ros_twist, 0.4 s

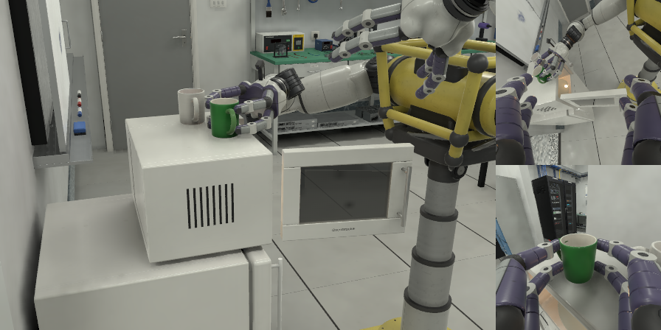R 794 -26 1174, 84 53 -9, 53 -85 0, 71, tips 29 -48 234, 29 49 234, -29 47 234, -29 -47 234. L 529 293 1346, 7 -81 -59, -89 21 -39, 202, tips 29 117 235, 29 -117 234, -29 -117 234, -29 117 234. Camera 1284 1262 1540, -37 -86 -35, -92 40 -1

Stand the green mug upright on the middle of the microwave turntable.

right_twist: {linear: {x: -0.052, y: 0.028, z: 0.059}, angular: {x: 0.00, y: 0.00, z: -0.16}}
right_gripper: {position: 0.056}
right_thumb: {thumb_x: 0.000, thumb_y: 0.000, thumb_z: 0.000}
right_index: {index_x: 0.000, index_y: 0.000, index_z: 0.000}
right_middle: {middle_x: 0.000, middle_y: 0.000, middle_z: 0.000}
right_ring: {ring_x: 0.000, ring_y: 0.000, ring_z: 0.000}
left_twist: {linear: {x: 0.000, y: 0.000, z: 0.000}, angular: {x: 0.00, y: 0.00, z: 0.00}}
left_gripper: {position: 0.202}
left_thumb: {thumb_x: 0.000, thumb_y: 0.000, thumb_z: 0.000}
left_index: {index_x: 0.000, index_y: 0.000, index_z: 0.000}
left_middle: {middle_x: 0.000, middle_y: 0.000, middle_z: 0.000}
left_ring: {ring_x: 0.000, ring_y: 0.000, ring_z: 0.000}
